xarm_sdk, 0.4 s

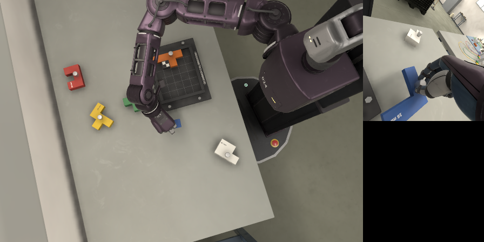R 447 -61 93, 1 -1 -100, -33 94 -1, 10, tips 12 31 105, 19 54 104, 3 53 104, -7 27 57, -16 28 52. Base. Camera 465 109 1130, -7 -15 -99, -91 40 0
arm.set_servo_cartesian([446.5, -60.5, 92.7, -179.2, 0.6, -160.6])
arm.set_gripper_position(103)
arm.move_thumb(12.0, 30.8, 105.2)
arm.move_index(18.9, 53.5, 104.4)
arm.move_middle(3.2, 52.8, 103.7)
arm.move_ring(-7.5, 27.3, 56.6)
arm.move_little(-16.5, 28.3, 52.2)
base.move(0.0, 0.0, 0.0)

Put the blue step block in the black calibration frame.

arm.set_servo_cartesian([390.7, -146.1, 92.9, -177.7, -0.1, -153.0])
arm.set_gripper_position(0)
arm.move_thumb(13.0, 49.9, 98.0)
arm.move_index(17.9, 45.0, 101.5)
arm.move_middle(3.8, 44.4, 100.1)
arm.move_ring(-7.5, 26.7, 57.1)
arm.move_little(-15.8, 28.4, 52.0)
